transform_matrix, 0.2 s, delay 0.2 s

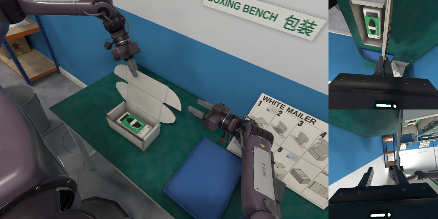R 619 -104 229, 5 98 -18, -100 6 4, 52. L 549 173 265, -3 -58 -81, 99 11 -12, 2. Base. Camera 137 -300 732, 55 40 -74, 66 -74 9
right matrix: -0.047 -0.997 0.054 0.619 -0.179 0.061 0.982 -0.104 -0.983 0.036 -0.182 0.229; gripper: 0.052
left matrix: -0.156 0.987 -0.031 0.549 0.806 0.109 -0.582 0.173 -0.571 -0.115 -0.813 0.265; gripper: 0.002
base: 0.000 0.000 0.000

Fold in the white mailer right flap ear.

right matrix: -0.047 -0.997 0.054 0.602 -0.178 0.061 0.982 -0.059 -0.983 0.036 -0.181 0.230
left matrix: -0.110 0.993 0.035 0.537 0.813 0.111 -0.571 0.172 -0.571 -0.035 -0.820 0.267; gripper: 0.003
